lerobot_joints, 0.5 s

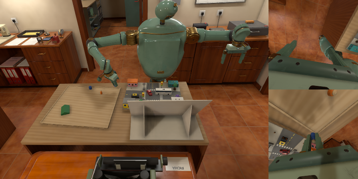R joints 92 81 -94 115 -111 103 -139, 353 -370 81, -23 20 -95, -66 -75 0, 15. L joints -9 87 42 117 160 -149 88, 339 457 243, 0 0 -100, 0 -100 0, 110. Torso joints 310. Base. Camera 1379 -170 812, -79 -4 -61, -2 100 -4
{"right_j1.pos": 91.7, "right_j2.pos": 81.0, "right_j3.pos": -94.2, "right_j4.pos": 114.5, "right_j5.pos": -110.8, "right_j6.pos": 103.3, "right_j7.pos": -139.1, "right_grip.pos": 13, "left_j1.pos": -9.0, "left_j2.pos": 86.8, "left_j3.pos": 41.5, "left_j4.pos": 117.4, "left_j5.pos": 159.5, "left_j6.pos": -148.6, "left_j7.pos": 88.3, "left_grip.pos": 100, "t1.pos": 310.5, "forward.pos": 0.0, "left.pos": 0.0, "turn_left.pos": 0.0}

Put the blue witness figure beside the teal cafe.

{"right_j1.pos": 96.7, "right_j2.pos": 71.4, "right_j3.pos": -92.4, "right_j4.pos": 127.3, "right_j5.pos": -107.6, "right_j6.pos": 103.5, "right_j7.pos": -118.4, "right_grip.pos": 0, "left_j1.pos": -9.0, "left_j2.pos": 86.8, "left_j3.pos": 41.4, "left_j4.pos": 117.4, "left_j5.pos": 159.3, "left_j6.pos": -148.4, "left_j7.pos": 88.1, "left_grip.pos": 100, "t1.pos": 310.9, "forward.pos": 0.0, "left.pos": 0.1, "turn_left.pos": 0.0}
